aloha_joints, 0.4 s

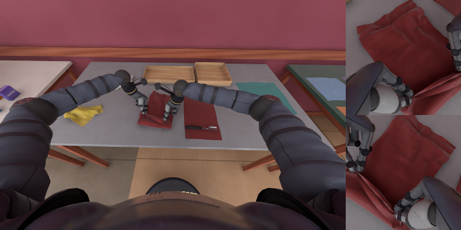R joints 70 19 -86 87 74 -71 78, 488 42 42, -54 32 -78, 82 1 -57, 0, tips 15 39 125, 24 49 125, 6 51 125, -10 43 56, -22 42 51. L joints 73 38 -86 77 92 -73 24, 533 170 41, -62 -8 -78, -76 33 56, 0, tips 15 -39 126, 24 -49 125, 7 -51 126, -10 -41 60, -21 -40 54. Torso joints 683. Base. Head 0 54. Camera 123 0 584, 58 0 -81, 0 -100 0
[1.271, 0.666, -1.505, 1.346, 1.611, -1.266, 0.414, 0.00, 0.015, -0.039, 0.126, 0.024, -0.049, 0.125, 0.007, -0.051, 0.126, -0.010, -0.041, 0.060, -0.021, -0.040, 0.054, 1.222, 0.337, -1.504, 1.520, 1.286, -1.232, 1.357, 0.00, 0.015, 0.039, 0.125, 0.024, 0.049, 0.125, 0.006, 0.051, 0.125, -0.010, 0.043, 0.056, -0.022, 0.042, 0.051, 0.683, 0.000, 0.000, 0.000, -0.001, 0.950]

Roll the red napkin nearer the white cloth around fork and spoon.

[1.265, 0.643, -1.504, 1.302, 1.611, -1.263, 0.392, 0.00, 0.015, -0.048, 0.123, 0.023, -0.046, 0.125, 0.006, -0.047, 0.124, -0.010, -0.041, 0.060, -0.021, -0.040, 0.054, 1.220, 0.331, -1.503, 1.499, 1.287, -1.228, 1.342, 0.00, 0.017, 0.053, 0.120, 0.022, 0.044, 0.123, 0.005, 0.046, 0.123, -0.010, 0.043, 0.056, -0.022, 0.042, 0.051, 0.683, 0.000, 0.000, 0.000, -0.001, 0.949]
